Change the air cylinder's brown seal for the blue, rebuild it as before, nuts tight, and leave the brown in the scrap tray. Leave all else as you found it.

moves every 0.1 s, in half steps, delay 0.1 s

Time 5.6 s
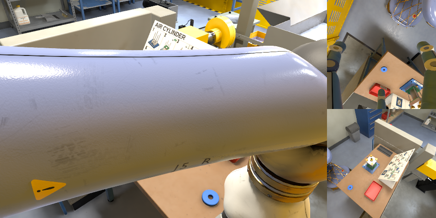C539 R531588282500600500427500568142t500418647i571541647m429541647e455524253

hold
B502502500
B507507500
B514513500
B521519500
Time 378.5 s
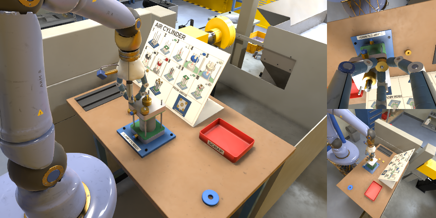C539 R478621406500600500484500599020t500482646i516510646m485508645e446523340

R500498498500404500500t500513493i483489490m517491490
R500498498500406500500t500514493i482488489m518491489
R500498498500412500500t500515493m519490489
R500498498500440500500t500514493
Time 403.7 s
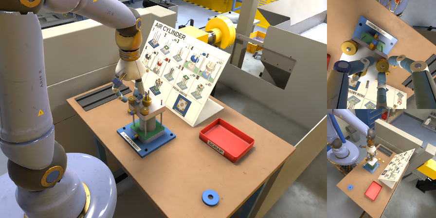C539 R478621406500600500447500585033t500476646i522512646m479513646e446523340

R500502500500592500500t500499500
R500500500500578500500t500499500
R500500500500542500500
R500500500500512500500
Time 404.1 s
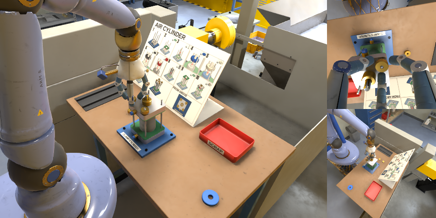C539 R478621406500600500505500600035t500474646i522513646m478513647e446523340

hold
hold
Rt500503500i497498500m504498500
Rt500504500i496498500m505497500
Rt500504500i496498500m505497500
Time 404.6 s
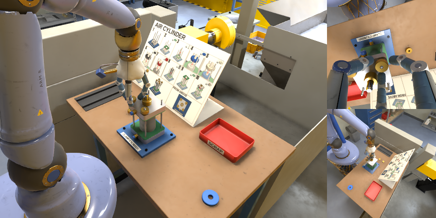C539 R478621406500600500507500600032t500476646i521512646m479512647e446523340

Rt500504500i496498500
Rt500506498i492495497m509495496
Rt500516492i479488488m521487487
R500500500500490500500m520488488
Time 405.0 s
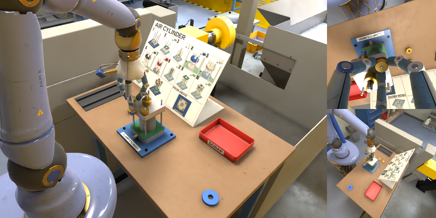C539 R478621406500600500507500600022t500480646i517510646m484509646e446523340

R500498500500454500500t500513494i482490490m517490490
R500498498500422500500
R502498498500408500500t500514493i481487488m519490488
R502498498500406500500t500516492i479486486m522489486
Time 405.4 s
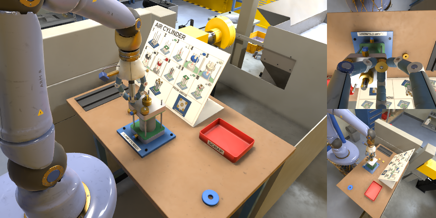C539 R478621406500600500467500594020t500482645i516510646m485508646e446523340

R500498498500408500500t500518491i477484484m524487484
R500498498500422500500m524487484
R500498498500456500500
Rt500517491m524488485
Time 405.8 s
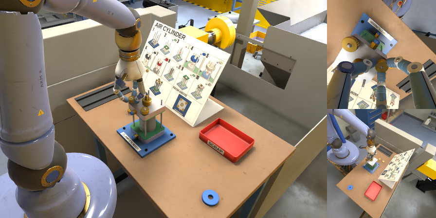C539 R478621406500600500418500557020t500482645i516510646m485508645e446523340

hold
Ri479484485m523488486
Rt500511495i485489491m516492491
Rt500503499i496497498m504498498
Rt500499500i500501500m499500500
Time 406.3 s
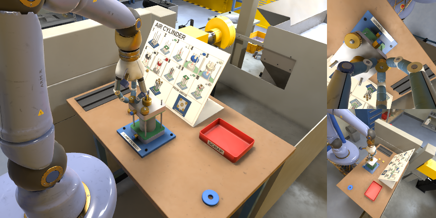C539 R478621406500600500417500555021t500482645i516510646m484509646e446523340

Rt500499500i501501500m499500500
Rt500498500i501500500m499500500
Rt500498500i502500500m499501500
Rt500497500i503501500m498501500
Rt500499499m498501499
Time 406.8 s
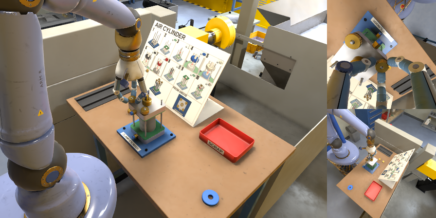C539 R478621406500600500417500556027t500478646i519512646m482511646e446523340

Rt500499500
Rt500498500i502500500m498501500
R500498500500512500500t500497501i502500500m497502501
R502498500500546500500
R502500500500578500500t500498501
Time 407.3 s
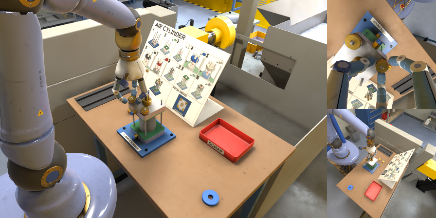C539 R478621406500600500422500563033t500476646i521513646m479512646e446523340

R500500502500592500500
R498500502500594500500i501500500
R500500500500592500500
R500500498500578500500
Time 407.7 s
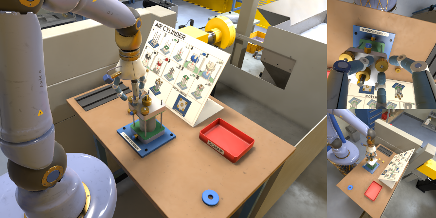C539 R478621406500600500480500598035t500474646i522513646m478513646e446523340

R500500498500542500500
R500500500500512500500
hold
hold
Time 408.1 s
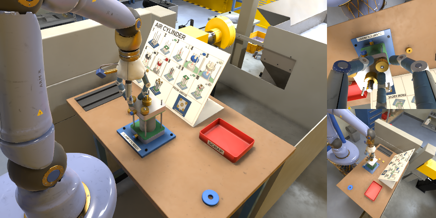C539 R478621406500600500507500600035t500474646i522513646m478513646e446523340

Rt500504500i497499500m503498500
Rt500505500i496498500m504498500
Rm504498500
Rt500504500i496498500m504498500
Rt500506498i493496497m507496497
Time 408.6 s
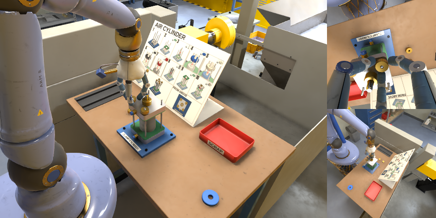C539 R478621406500600500507500600027t500479646i519511646m482511646e446523340

Rt500516492i480488488m520488488
R500498500500488500500t500516492i480488488m519489488
R500498500500454500500t500514493i482490490m517491490
R500496500500424500500i482490490
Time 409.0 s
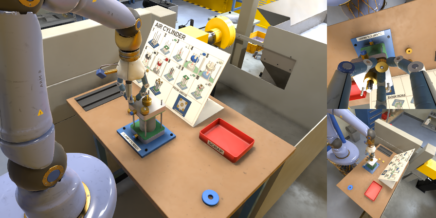C539 R478621406500600500499500600020t500482645i517510645m484508645e446523340

R500496500500408500500t500516492i480488488m520490488
R500498500500406500500t500518491i477486486m522489486
R500496500500408500500t500520489i475485483m525487483
R500496500500422500500m525487484
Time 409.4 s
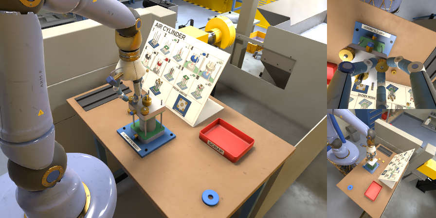C539 R478621406500600500436500577020t500483645i516510645m484508645e446523340

R500498500500456500500t500518490i476486484m524488485
Ri477486485
Rt500514493i481488489m519491489
Rt500511494i484490491m516493491
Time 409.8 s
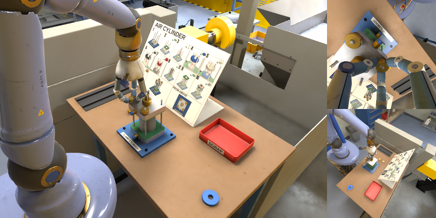C539 R478621406500600500417500556020t500483645i517510645m484508645e446523341

hold
Rt500512494
R500496500t500513494i482489490m518492491
Rt500514493i482489489m519492490
hold
Rt500513494i482490490m518492490
hold
